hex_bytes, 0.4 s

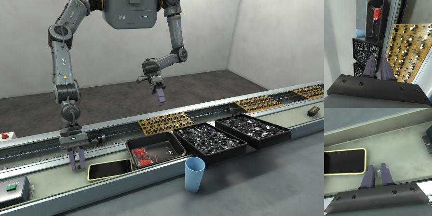R -307 585 548, 22 79 -57, -94 1 -35, 22. L 10 472 875, 30 55 -78, -17 83 52, 20. Base. Camera 595, 1 50 86, 100 -2 0

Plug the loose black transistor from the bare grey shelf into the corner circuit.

7FA7FA7FB800800800DA8800800800800800800C85800800800
